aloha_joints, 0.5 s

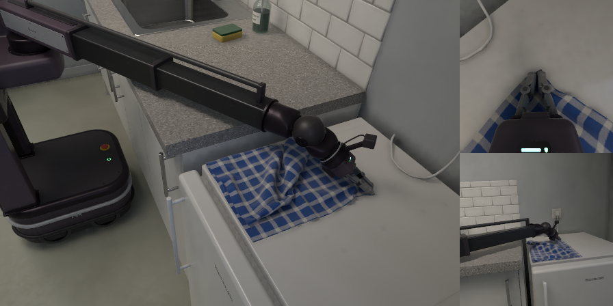R joints 60 312 312 16 -37 160, 706 -1076 863, 55 -61 -57, -75 -67 0, 4. Torso joints 472. Camera 152 -1450 1473, 34 67 -66, 90 -43 3
[1.049, 0.312, 0.312, 0.283, -0.637, 2.791, 0.06, 0.472]

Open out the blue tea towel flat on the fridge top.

[1.043, 0.314, 0.314, 0.275, -0.639, 2.801, 0.11, 0.472]
